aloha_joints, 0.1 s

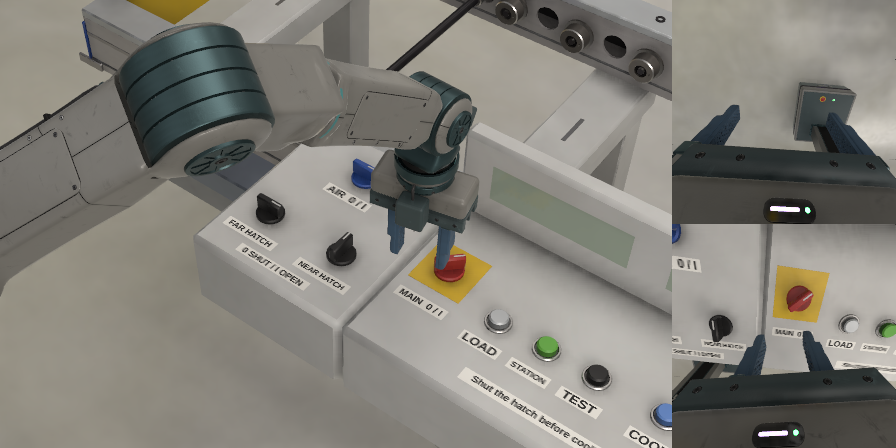R joints -39 141 87 -37 53 -15, 587 -518 1049, 0 0 -100, 22 -98 0, 46. L joints -19 144 122 130 -47 26, 450 378 1093, 0 0 -100, 0 -100 0, 110. Torso joints 730. Camera -152 -986 2020, 53 43 -73, 62 -79 -1
[-0.324, 2.510, 2.136, 2.273, -0.825, 0.446, 1.00, -0.686, 2.467, 1.526, -0.649, 0.920, -0.256, 0.42, 0.730]

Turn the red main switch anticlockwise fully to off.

[-0.323, 2.509, 2.137, 2.273, -0.825, 0.446, 1.00, -0.725, 2.491, 1.468, -0.604, 0.922, -0.068, 0.42, 0.730]
